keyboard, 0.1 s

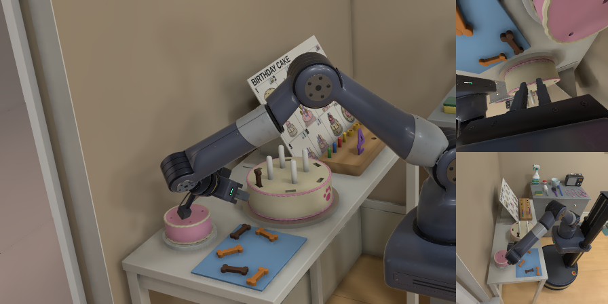R -57 801 1519, 51 61 60, -74 -5 67, 21. Base. Camera 1740, -4 41 91, 99 11 0

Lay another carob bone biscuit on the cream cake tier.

> a2 f13 s7 i2 q4 l2
